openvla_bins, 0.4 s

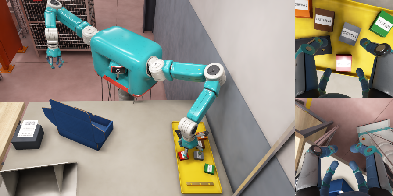R -598 -213 1445, -15 78 61, 98 19 0, 39, tips 0 -26 123, 27 0 123, 0 26 123, -26 0 123. L 228 270 1171, 20 65 73, 84 28 -48, 87, tips 0 50 123, 50 0 123, 0 -50 123, -50 0 123. Base. Camera 1061, 7 -71 -70

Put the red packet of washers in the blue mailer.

128 128 128 128 128 128 79 128 128 128 128 128 128 128 128 128 128 128 128 128 146 146 128 129 129 177 128 128 128 128 128 128 128 128 128 128 128 128 128 128 128
